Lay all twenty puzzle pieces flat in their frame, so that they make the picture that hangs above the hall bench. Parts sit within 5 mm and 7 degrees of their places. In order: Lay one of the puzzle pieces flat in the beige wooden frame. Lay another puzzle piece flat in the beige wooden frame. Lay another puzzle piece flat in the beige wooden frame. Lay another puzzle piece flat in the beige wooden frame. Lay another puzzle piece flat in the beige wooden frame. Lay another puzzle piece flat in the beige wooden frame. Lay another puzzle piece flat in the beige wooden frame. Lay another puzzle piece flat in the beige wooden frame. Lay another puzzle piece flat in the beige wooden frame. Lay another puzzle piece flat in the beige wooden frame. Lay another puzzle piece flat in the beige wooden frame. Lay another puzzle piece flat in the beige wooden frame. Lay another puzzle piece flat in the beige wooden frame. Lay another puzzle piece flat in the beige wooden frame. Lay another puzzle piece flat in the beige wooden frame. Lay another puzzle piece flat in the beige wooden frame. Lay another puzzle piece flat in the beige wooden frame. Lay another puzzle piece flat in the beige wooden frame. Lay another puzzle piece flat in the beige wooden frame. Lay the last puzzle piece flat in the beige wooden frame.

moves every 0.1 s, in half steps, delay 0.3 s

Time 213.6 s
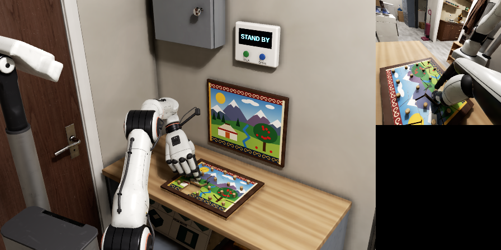C527 R497727590537593496498496400000t522552677i522581679m509563596r486559585l470557577e458642530

R501502498
R503502499
R503502502
hold
hold
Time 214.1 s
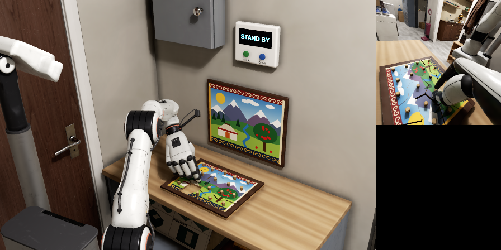C527 R497729591537593496498496400000t522552677i522581679m509563596r486559585l470557577e458643531

hold
R499498497t500502499i500497499
Rt500501500i500500501
Rt500499500i500501500
Rt500498500i500502500
Rt500497500i500502499
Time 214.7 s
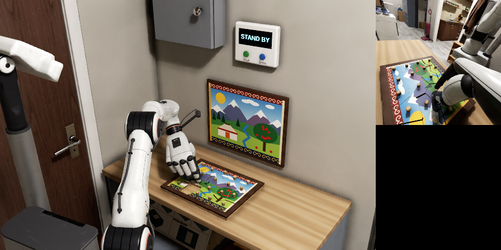C527 R497730591537593496498496400000t521552677i522582679m509563596r486559585l470557577e458643531

R499496497t500497500i499503500
R499488497t500494500i499507500m500500503r500500503l500499502
R498480499500496500500i499506500r500498504l500499505
R491470504499484502500i500504499m500500503r500498505l500499506
R482464513500472504500m499500503r500498504l501499503
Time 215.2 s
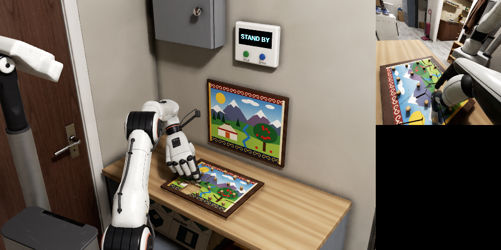C527 R497729591537593496498496400005t521548677i522585679m509563597r486559586l470557578e458643531

R472470526499454506500m499500503r500500503l501500502
R466484536499440506500m500500503r500500503l501500502
R458490543499434506500m500500503r500501502
R457488545496432507500l500500501
R456488546496432507500m500499502
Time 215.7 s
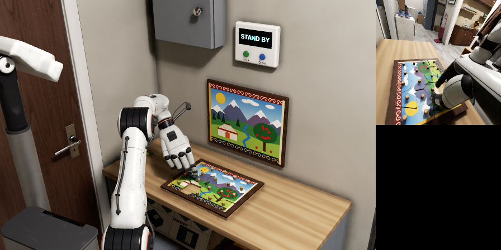C527 R492722597532595507532496405010t521544677i522589678m509563603r486557592l470555584e452636526

R456490546496434507500
R456492546494432506500
R458492547495432504500
R458490550495432504500
R461490549495432504500
